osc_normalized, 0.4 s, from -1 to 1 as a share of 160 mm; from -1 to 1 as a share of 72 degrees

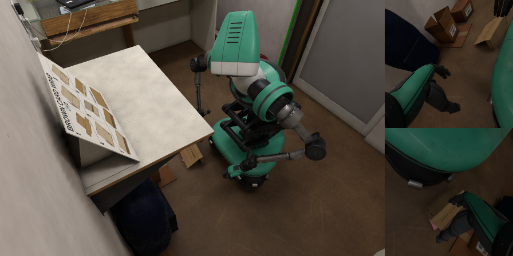R 279 -280 193, 22 -43 -87, -8 88 -46, 95, tips 15 -8 124, 21 101 126, 4 103 125, -13 103 122, -28 101 104. L 304 201 301, -6 6 -100, -82 57 8, 79, tips 15 0 124, 24 -94 125, 6 -94 125, -10 -40 66, -22 -39 60. Base. Camera 914 741 1694, -33 -56 -77, -86 51 -1

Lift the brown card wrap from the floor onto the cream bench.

[0.101, 0.090, -0.176, -0.066, 0.047, 0.499, -0.98, 0.000, 0.000, 0.000, 0.000, 0.000, 0.000, 0.000, 0.000, 0.000, 0.000, 0.000, 0.000, 0.000, 0.000, 0.000, 0.000, 0.000, 0.000, 0.000, 0.000, 0.000, -0.65, 0.000, 0.000, 0.000, 0.000, 0.000, 0.000, 0.000, 0.000, 0.000, 0.000, 0.000, 0.000, 0.000, 0.000, 0.000, 0.000, 0.000, 0.000]
